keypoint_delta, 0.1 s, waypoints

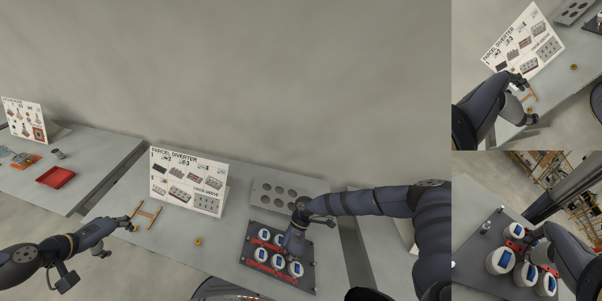R 265 742 136, -8 100 -5, -34 -8 -94, 1, tips 15 40 125, 24 56 125, 7 56 125, -10 43 56, -22 41 51. L -348 553 134, 0 100 0, -40 0 -92, 63, tips 15 -8 124, 24 -86 125, 6 -85 125, -10 -40 66, -22 -39 59. Base. Camera 798, 0 71 70, 100 0 0

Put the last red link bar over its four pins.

R499507501497500494500501503t502516494i498493497m498493497r500500499l501499501 L500500500498500496502500503t500500500i500500500m500500500l500500500 B500500500
